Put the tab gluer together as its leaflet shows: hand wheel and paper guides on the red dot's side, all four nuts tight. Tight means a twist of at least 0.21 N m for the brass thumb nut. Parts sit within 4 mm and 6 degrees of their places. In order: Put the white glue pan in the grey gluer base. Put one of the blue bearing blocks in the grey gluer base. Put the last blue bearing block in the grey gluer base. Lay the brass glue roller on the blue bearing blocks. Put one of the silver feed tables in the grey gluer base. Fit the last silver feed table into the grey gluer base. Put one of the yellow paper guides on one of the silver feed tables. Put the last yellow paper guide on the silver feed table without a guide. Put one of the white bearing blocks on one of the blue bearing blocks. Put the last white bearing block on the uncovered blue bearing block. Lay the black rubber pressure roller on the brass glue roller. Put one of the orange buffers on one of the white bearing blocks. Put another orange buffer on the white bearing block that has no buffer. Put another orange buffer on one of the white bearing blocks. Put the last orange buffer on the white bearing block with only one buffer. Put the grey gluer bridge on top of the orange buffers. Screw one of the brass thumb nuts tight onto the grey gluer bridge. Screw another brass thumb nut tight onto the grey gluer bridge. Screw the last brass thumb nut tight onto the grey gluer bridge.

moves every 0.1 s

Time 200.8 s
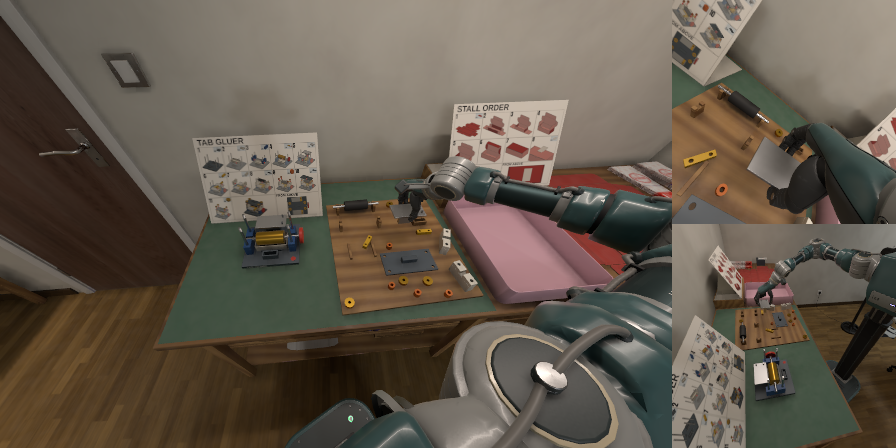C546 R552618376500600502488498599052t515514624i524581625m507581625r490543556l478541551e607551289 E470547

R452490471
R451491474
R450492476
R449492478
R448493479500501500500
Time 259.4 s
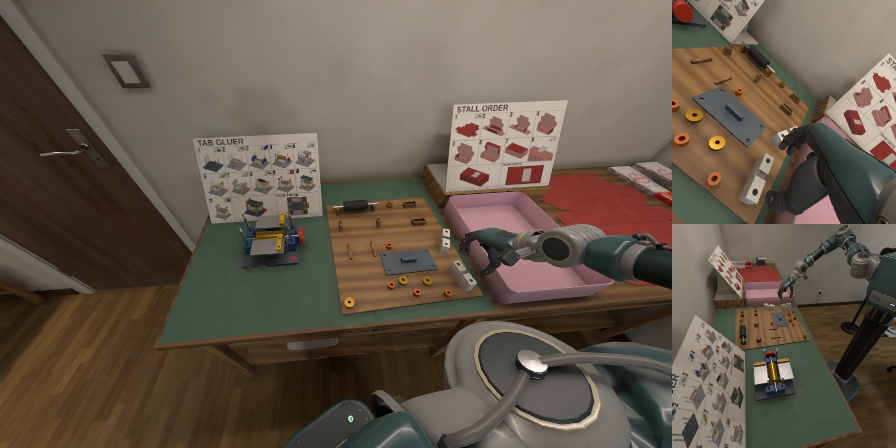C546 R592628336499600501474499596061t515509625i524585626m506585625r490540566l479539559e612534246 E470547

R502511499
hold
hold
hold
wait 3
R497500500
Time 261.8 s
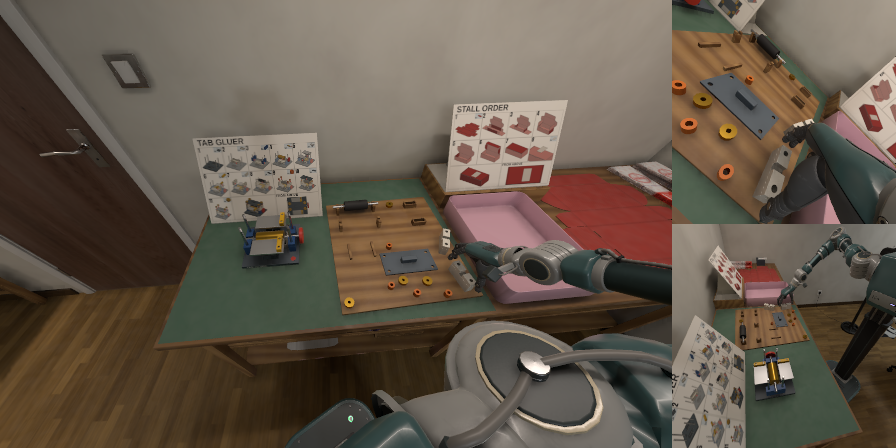C546 R590641335500600500472500596094t515492624i523602625m506601625r490540566l479539559e613538253 E470547

R498507500
R498504499
R498501500
hold
hold
Rt500506500i500495500m500495500
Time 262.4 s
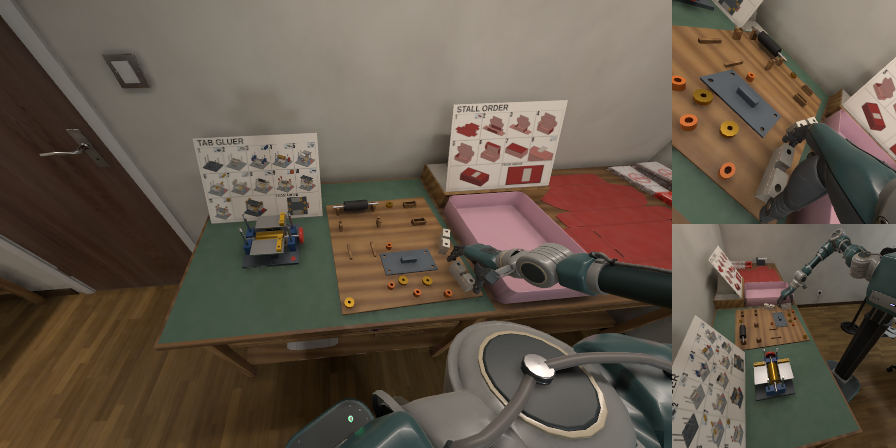C546 R590643335500600500472500596094t515492624i523602625m506601625r490540566l479539559e614540253 E470547

Rt500510500
Rt500504500i500496500m500495500
Rt500504500i500495500m500495500
Rm500495500
Rt500504500i500499500m500498500
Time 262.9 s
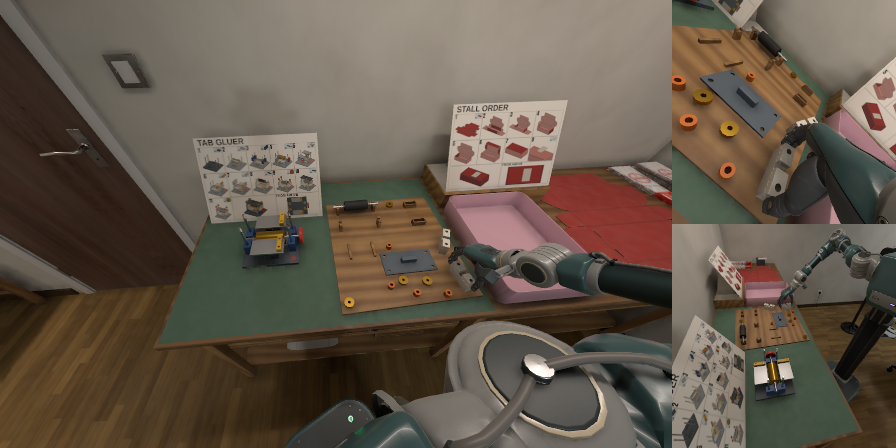C546 R590643335500600500472500596078t515500624i523593625m506593625r490540566l479539559e614540253 E470547

Rt501514501i500495501m500495500r500500498l500500498
Rt501524500i500490501m500490500r500500497l501500497
Ri500489501
Rm500488499r500500497l501501497
R498495499t501520499r500500497
R498487499m499489499r500500497l500500498
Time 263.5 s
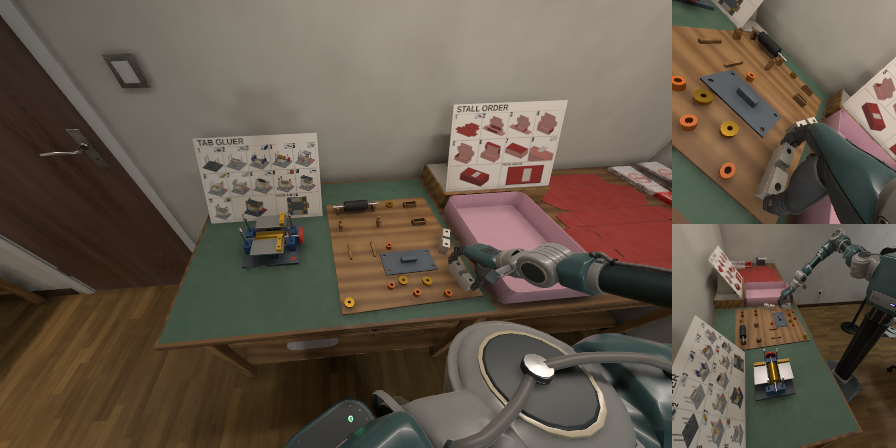C546 R590642335500600500472500596075t515503625i524593626m507593625r490540561l479540555e613539253 E470547

R495477500t500519499r500500497l500500498
R491468501i499491500m500490499l500500498
R480464504500501500500t500517500m500491500r500501498l500501498e497490490
R466466508500502500500t501515500i499493500m500492499r499501498l500501498e500503494
R454471512500502500500t501513501i500495501m500494500e503513503
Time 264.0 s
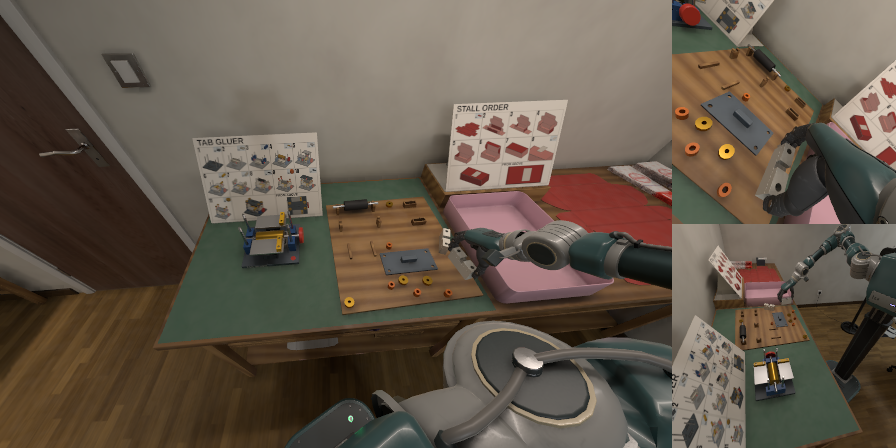C546 R582626337501600500474500596075t515503625i523593625m506593625r490541558l479541552e612534249 E470547

R449476515500502500500t501511501m500495500r500501499l500501499e505518514
R448480516500502500500t500510501i500495501
R447482516500503500500t500513500i499493501m500493500r500502499
R446484515t500520499i499490500m500490499
R445485515501502500500t501523499i499489500m500489499
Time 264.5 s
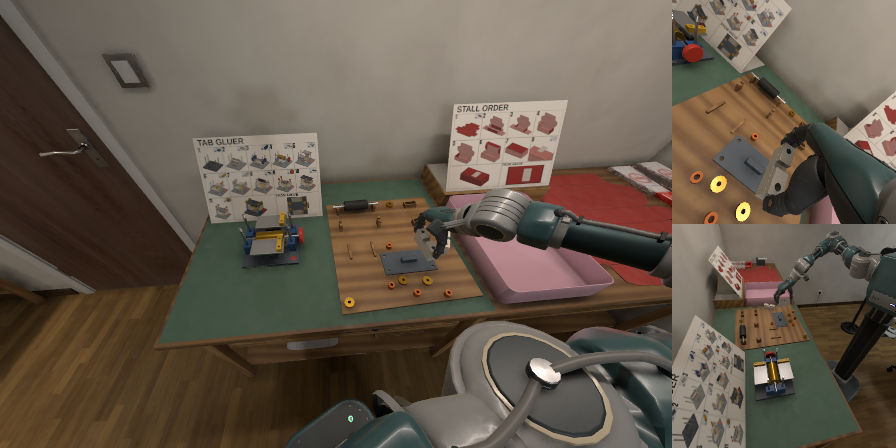C546 R558616345501600500478500597075t515502625i523593626m507593625r490542556l478542551e614543263 E470547

R445487515500502501500
R445488515500502501500t501519500i500491501m500490500
R446489516500503500500t500516500i500493501m500492500
R446489515t500514500m500493500
R445490515500502500500t500513500i499493500
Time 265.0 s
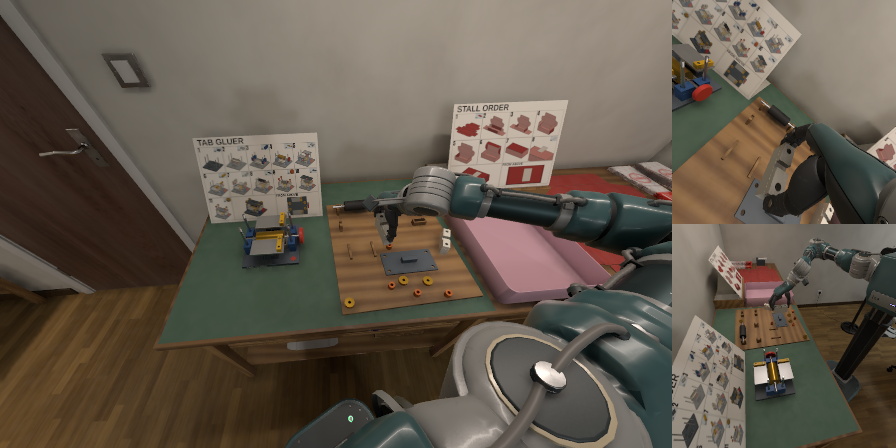C546 R527609354501600500482500598075t515503625i524593626m507593625r490543556l478542551e605552293 E470547

R445490515500502500500
R445491514500503500500t501514500
R446492514t501513501i500494501e456509547
R446493514501502501500t501512501i500495501m499494500e455505541
R446493514501502501500t500511501m499495500
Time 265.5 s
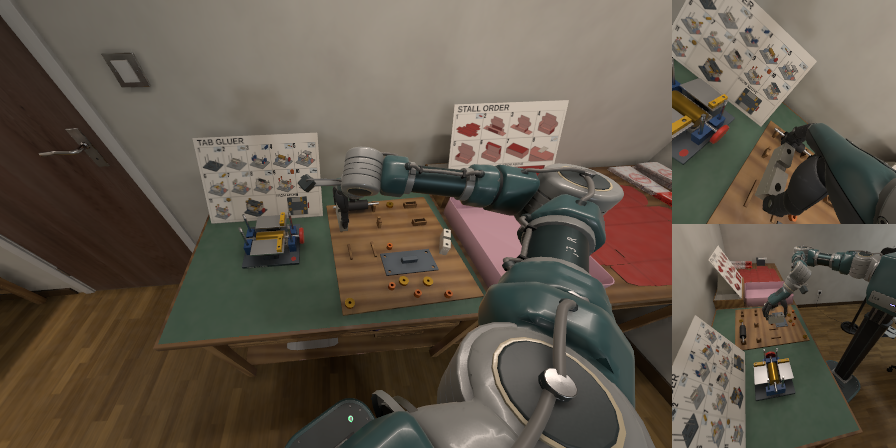C546 R499606363500600500486500599076t515502625i524593626m507593625r490543556l478542551e583558320 E470547

R446496513500503500500t500514500i500493501m500493500
R446497514t501520499i499490500m500490499
R450500512501502500500t501522499i499489501m500489499
R457502510501502500500e459503516
R468507507t500519500i500491501m500490500e470503510
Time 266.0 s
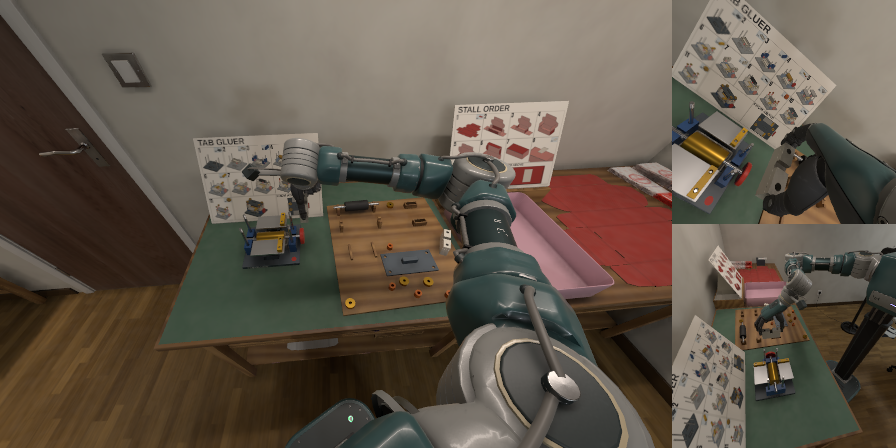C546 R473606370501600500490500600075t515503625i523593626m506593625r490543556l478542551e557561334 E470547

R480511504t500517500i500492500m500491499e482506505
R491512501t500516500m500492499e492504502
R497506499500501501500e496502501
Rt501515500i499493501
Rt501513500m500493500
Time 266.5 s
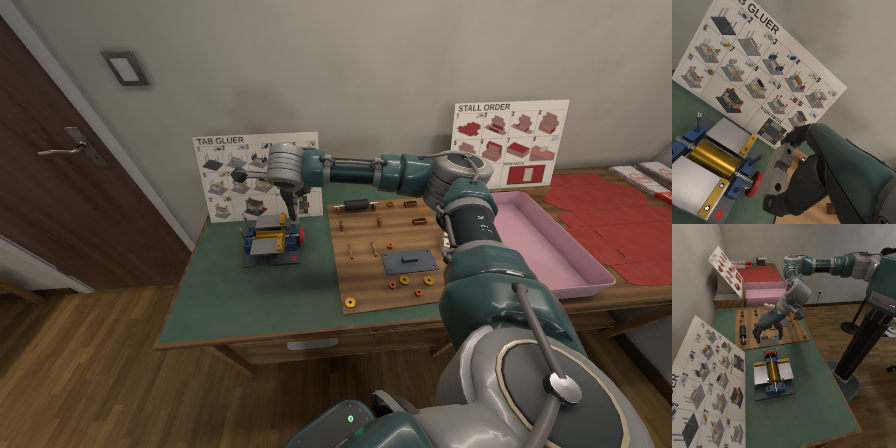C546 R467609372500600500492500600075t515503625i524593625m507593625r490543556l478542551e552562335 E470547

Rt500512500i500494501
Rm500494500
hold
hold
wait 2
R501499498
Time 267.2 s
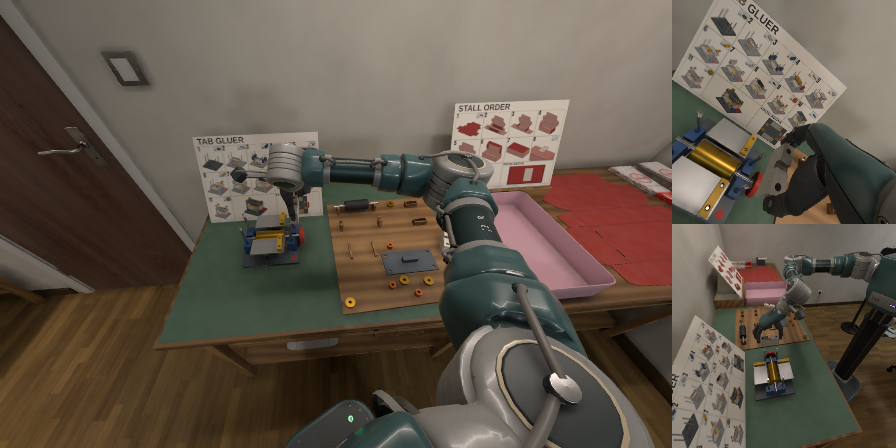C546 R467608372500600500492500600075t515502625i524593626m507593625r490543556l478542551e552562335 E470547

hold
R501499498
R500499498
hold
R499499498
R493500497
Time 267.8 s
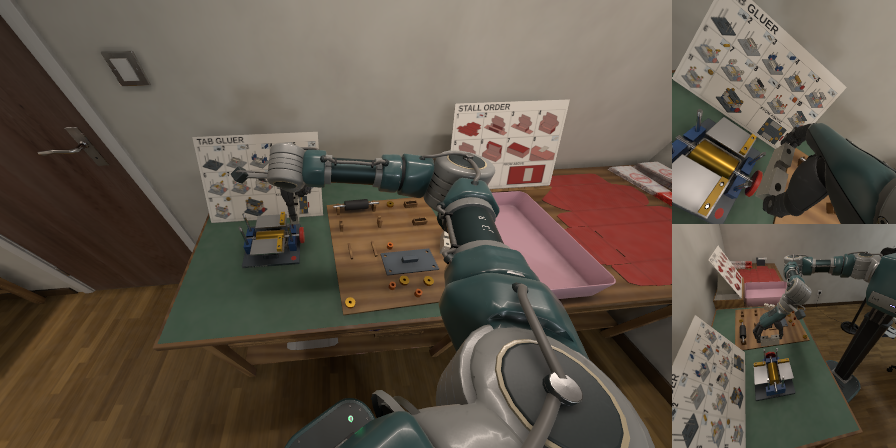C546 R467608371500600500492500600075t515502625i524593626m507593625r490543556l478542551e552562335 E470547

R487501497501500500500
R485502497
R488502497
R494502497501500500500
hold
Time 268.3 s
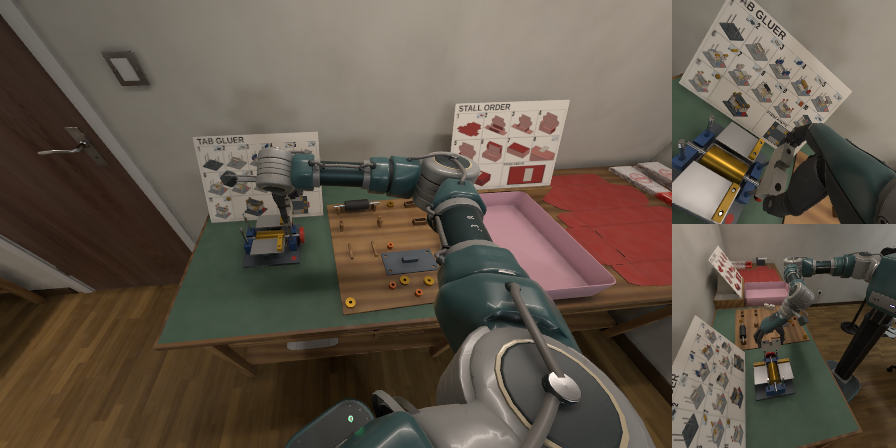C546 R462610371500600501491499600075t515502625i524593626m507593625r490543556l478542551e547563336 E470547

R500501498
R500502499t501512500i499494500
R499503499
R499503499
R500504499t501511501i500495501
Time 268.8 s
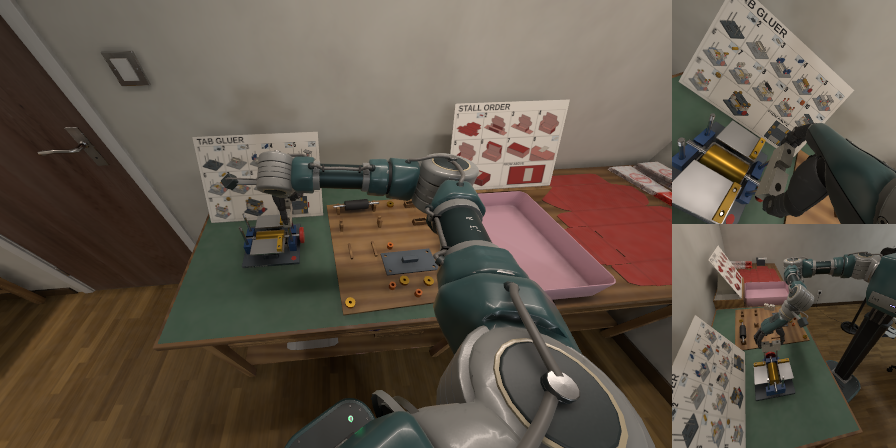C546 R462612371500600501491499600076t515502624i523593625m507593625r490543556l478542551e547564336 E470547

R500504498t501509501i500496501m500495500
R500506498t501508501m500496500
R499508498t500511500m500495500
R500508499t500517500i499492500m499492500
R500506499t500520500i499490501m499490500
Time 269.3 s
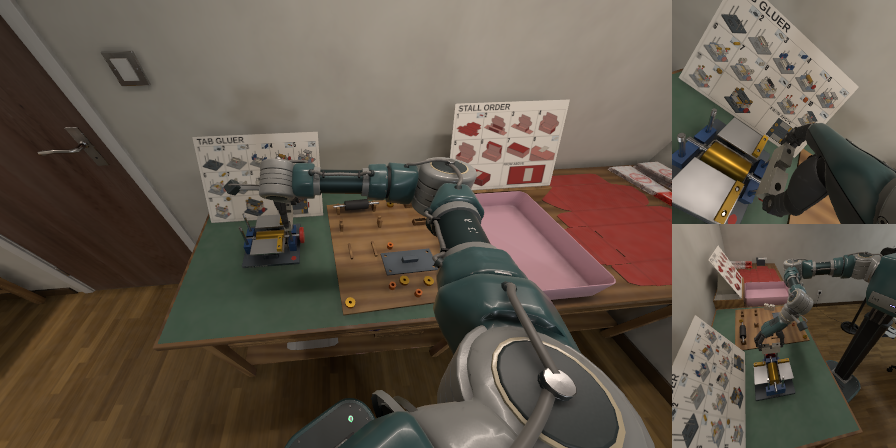C546 R462615371500600501491499600075t516503625i523593626m506593625r490543556l478542551e547565336 E470547

Ri499490500
Rt501517500i500491501
Ri500492500m500491499
Rt500516500
hold
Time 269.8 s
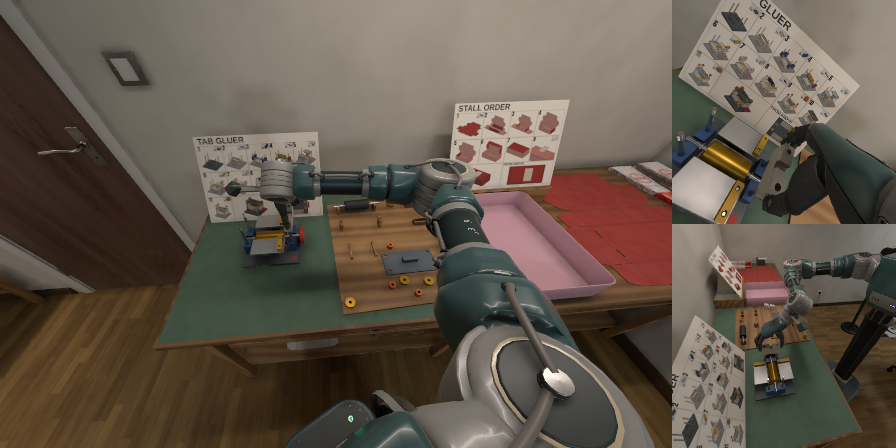C546 R462616371500600501491499600075t515502625i523593625m506592625r490543556l478542551e547566336 E470547

Rt500515500i500493501m500493500
Rt500514500i500494501
Rt499513500m500494500
R500500499t499514500m500493499
R501502499499500506500
R502503499499500513500
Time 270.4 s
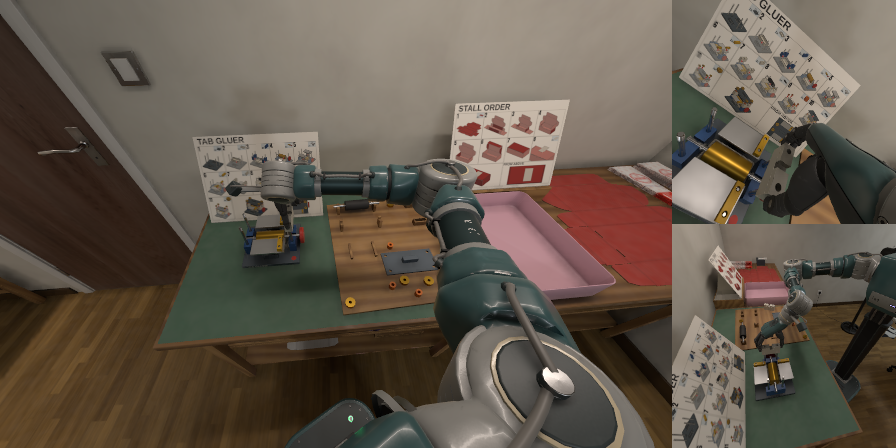C546 R462616371497600501491499600075t514503625i523593626m506593625r490543556l478542551e549566336 E470547

R504504499499500517500
R504506499498500518500
R503507499498500518500e527506489
R503509499499500517500t501513500m500493500
R503510499499499518500
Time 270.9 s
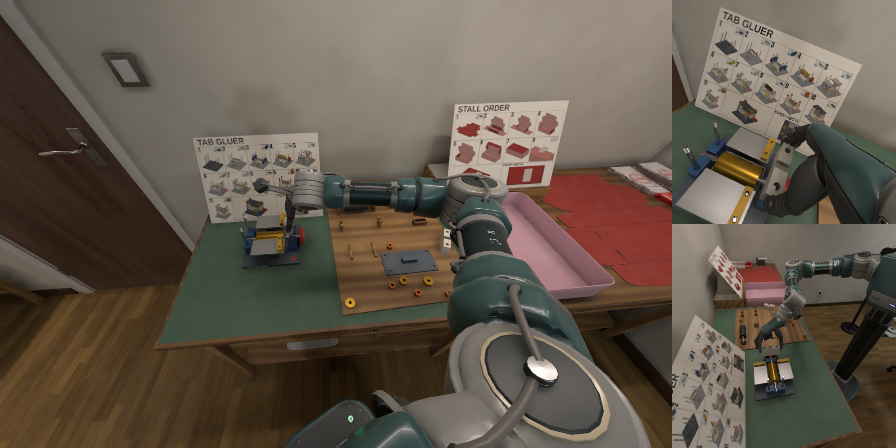C546 R463620371466594498492499600075t515502625i524593626m506593625r490543556l478542551e562571330 E470547

R503510499498499518500
R503510499498500518500
R503511499499500517500t500512500i499495500m500494500
R502514499500500508500t500511500
R500515499500500499500m500495500
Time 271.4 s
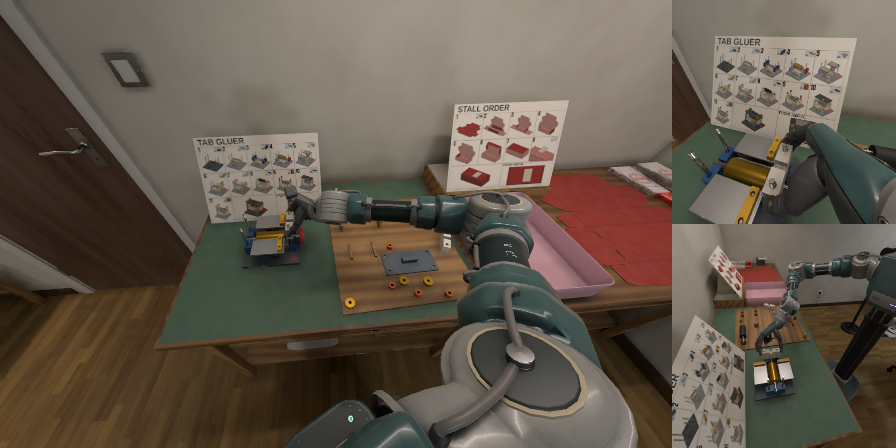C546 R463626371442581496491499600076t516502624i523593625m507593625r490543556l478542551e571576325 E470547

R499514499t499509500i500496500
R499510499t498508501i500497501m500496501
R500506498t499507501m500497501
R500504498t499505500i500498500r500500501l500500501
Rt499509500i500496500m500495500r500499502
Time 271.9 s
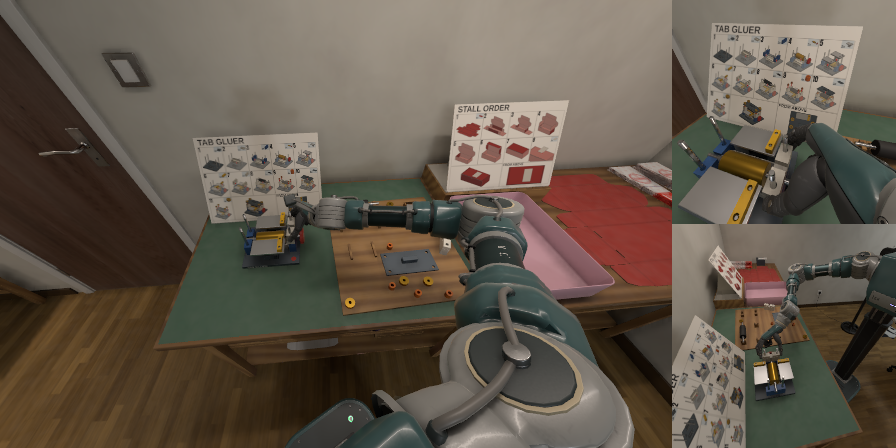C546 R463631371444583496491499600076t515502625i523593626m507593625r490543556l478542551e570578325 E470547

Rt500516500i500492500m500492499
R500500499t500518500i499491500m500491499r499500500
Rt500515501i499493501m500493500
Rt500512500i500495500m500495500r500501498l500500499
Rt500510500i500497500m500496500
Ri500496500m500495500
Rt499509500m500496500
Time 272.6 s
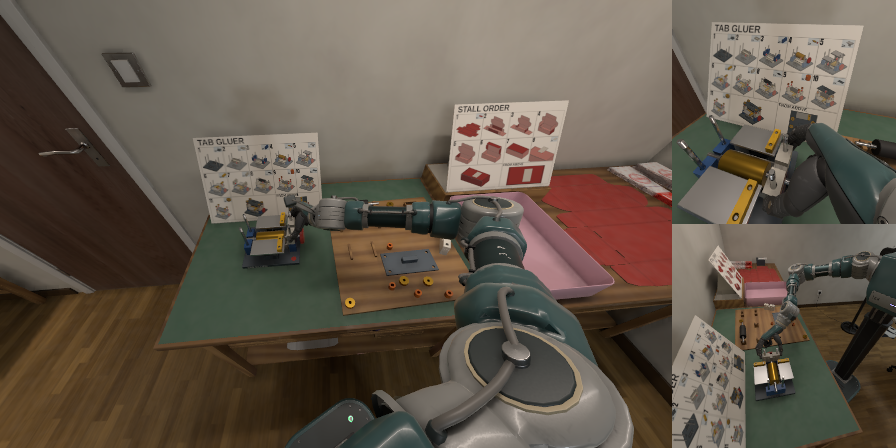C546 R463632371444583496491499600076t515502624i524593625m507593625r490543556l478542551e570579325 E470547

Rt499507500i500498500m500497500
Rt500503500i500499500m500499500
Rt500499500i500501500m500501500
Ri500501500m500501500
Rt500498500i500502500m500502500
Rt500498500i500503500m500502500
Rt500495500i500505500m500505500r500500501l500500501
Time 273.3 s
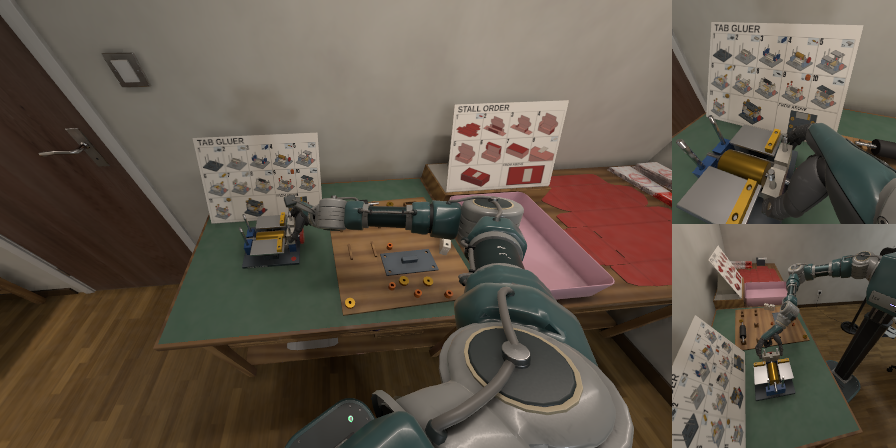C546 R463632371444583496491499600081t515499624i524595625m507595625r490543556l478542551e570579325 E470547

Rt500493500i500506500m500506500r500498504l501499504
Rm499505500r500499503l500499503
Rr500498506l501498505
R500498498r500499505l500500503
R500490498r500500504l500500502
